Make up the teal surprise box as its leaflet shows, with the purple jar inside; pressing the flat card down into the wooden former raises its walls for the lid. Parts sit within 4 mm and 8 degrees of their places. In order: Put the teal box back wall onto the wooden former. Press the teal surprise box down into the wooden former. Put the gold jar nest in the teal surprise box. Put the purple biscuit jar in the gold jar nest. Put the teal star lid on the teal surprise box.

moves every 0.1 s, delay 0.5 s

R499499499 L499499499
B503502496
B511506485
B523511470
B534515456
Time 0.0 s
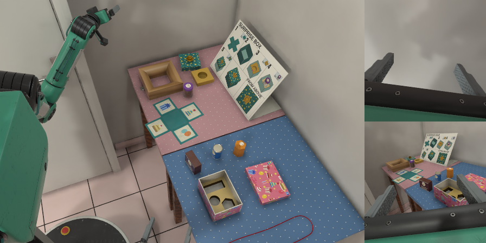C553 R494747337527507596596492474110e401761236 L419709557522529593409539510110e357753456

B543519444
B550522434
B555524428
B557525426
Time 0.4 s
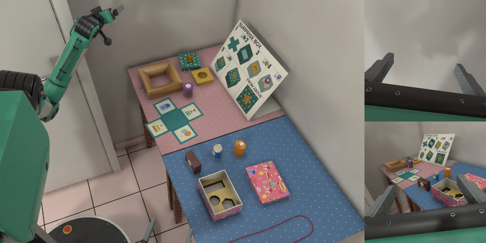C553 R497746334531507595595492469110e401761238 L432709557527529592409540514110e367753459

B557525425
B553523430
L497497498 B548520438
B539517449
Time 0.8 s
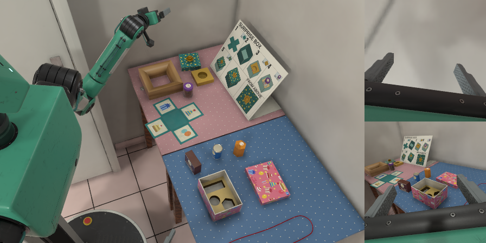C553 R514747321548507587588492453110e401761244 L491710553543530585413539530110e408753468

B529514461
B518509476
hold
hold
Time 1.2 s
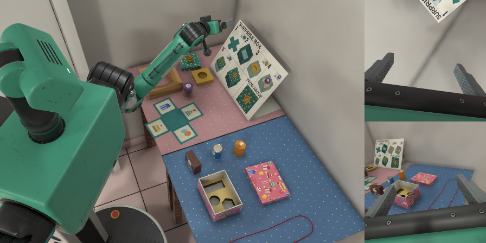C553 R530747303565508576576492436110e403761250 L554710534559530575421539547110e455753469

hold
hold
hold
hold
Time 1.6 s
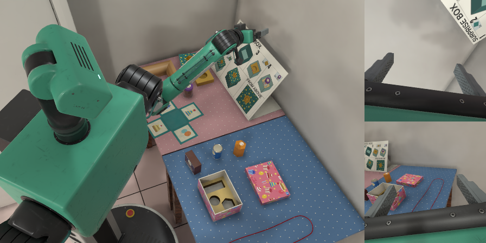C553 R535747295570507571571492430110e403761253 L577709524565530570425539553110e472753466

hold
hold
hold
hold
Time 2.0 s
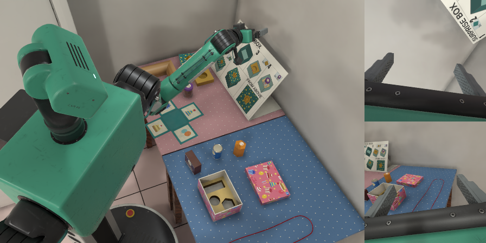C553 R534747295570507571571492430110e404761253 L576709524565529570425539553110e472753466

hold
hold
L497503499497499499500
L496508499494498498500e497501499
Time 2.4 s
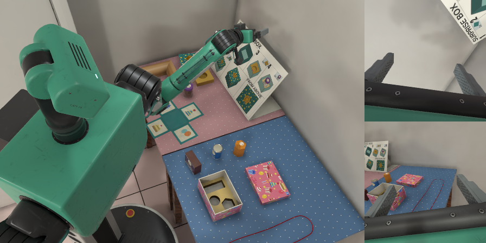C553 R534747296570507571571492430110e404761253 L575709524565529570425539553110e472753466

L494514498490497497500e492500501
L492520498486496495500e489500500
L490527497482495494500e487501498
L488532496479493494500e486501498
L485536494476490494500e484501499
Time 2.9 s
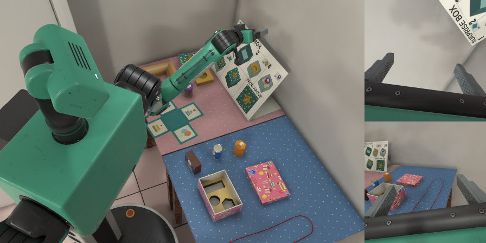C553 R534747296570507571571492430110e404761253 L575711524564532570425542550110e472754466

L481539493474487493500e482500498
L478542492472485493500e479500498
L475544491470483493500e478499498
L471545490469480494500e477499498
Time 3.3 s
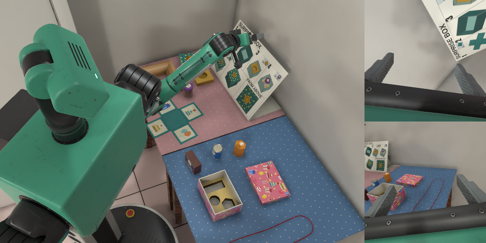C553 R534747296570507571571492430110e404761253 L572722523562543565426559532110e467754465

L468544488469476495500e476498498
L465544487470474496500e476497497
L462543485470472497500e474496497
L460539485472470498500e475495497
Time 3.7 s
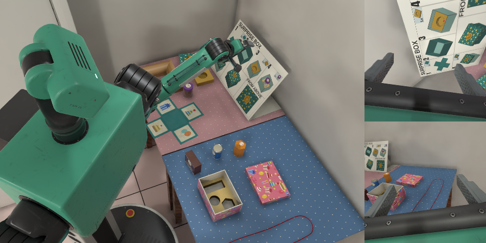C553 R534747296570507571571492430110e404761253 L563740519554562556430571489110e458754464

L458535484474469500500e475494497
L458532484476469501500e476494497
L458528484478468503500e477493498
L458525484480468504500e478493497
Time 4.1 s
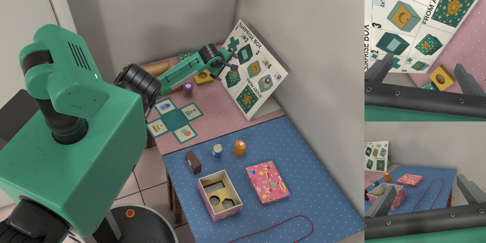C553 R534747296570507571571492430110e404761253 L549759514541581542450558436110e447753462

L460521485482470505500e479492497
L462518486484472505500e481493497
L467513487487475505500e483493498
L470511487489477506500e485494498
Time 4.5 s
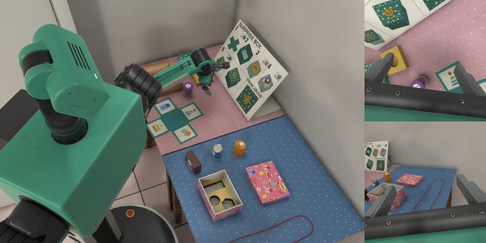C553 R534747296570507571571492430110e404761253 L532774507524594526487529405110e437751461

L475508490492481505500e488494498
L479506492494484505500e490495498
L483504494495488504500e492496499
L489502495497492502500e495498500
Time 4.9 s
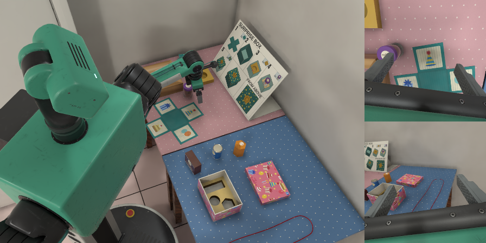C553 R534747296570507571571492430110e404761253 L516782501510599510527507404110e428748459

L494500497498496501500
hold
hold
hold
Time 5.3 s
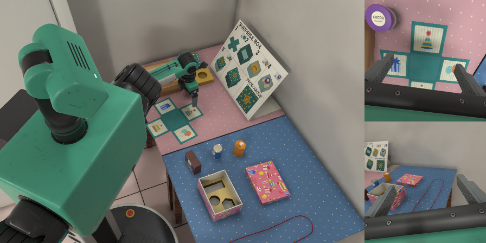C553 R534747295570507571571492430110e404761253 L507785497501600501549501413110e424746458

L500509500
L500518499
L500523498
L500523499501501500500
L500524499
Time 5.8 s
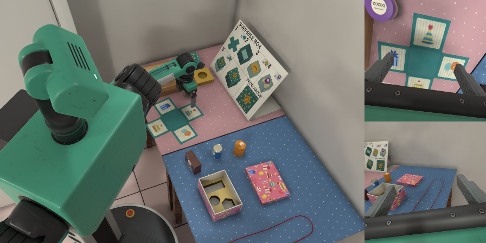C553 R534747296570507571571492430110e404761253 L506785496500600500552500415110e423746458

L500524499
L500524498
L500524499500501500500
L500525499
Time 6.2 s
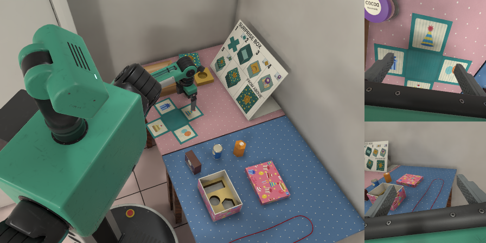C553 R534747295570507571571492430110e404761253 L506793496500600500552500414110e423747456

L499524500
L499521500
L499516500
L499509500
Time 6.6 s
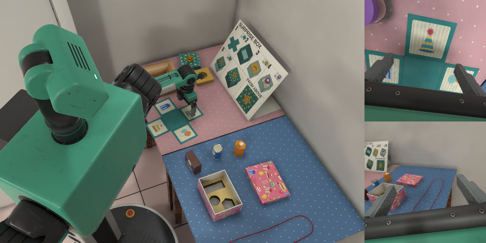C553 R534747295570507571571492430110e404761253 L507803496500600500551500414110e424749453

hold
hold
hold
L499504500501499501475
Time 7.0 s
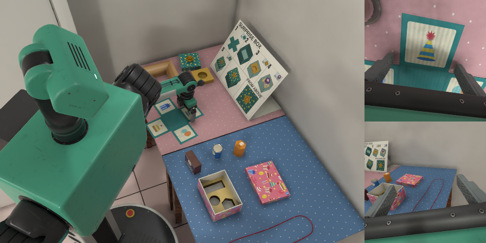C553 R534747295570507571571492430110e404761253 L507813495500600500550500414110e426751452

hold
hold
L499504501501500500500
L499500501
L498492500
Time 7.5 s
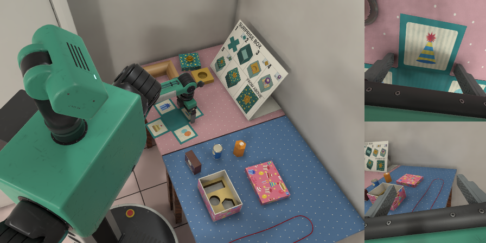C553 R534747295570507571571492430110e404761253 L507814495500600500550500414109e426751452

L498481500500500501500
L499471500
L500461500
L500452500
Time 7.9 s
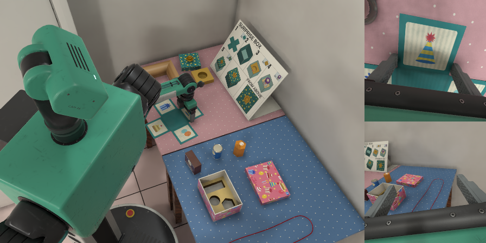C553 R534747295570507571571492430110e404761253 L507814495500600500551500414096e426751451

L496455510500501500500
L491469528500503500500
L487485543500504500500
L485495550500504500500
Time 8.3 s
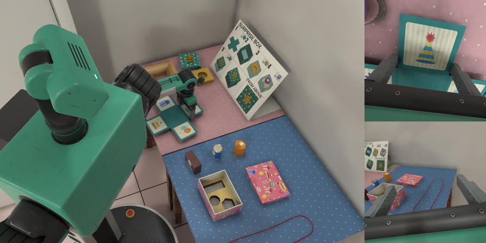C553 R534747295570507571571492430110e404761253 L507803495499600500551500414096e424749454

L484500552500504500500e503487518
L484501552500504500500
L483501552501504500500
L483501552501504499500
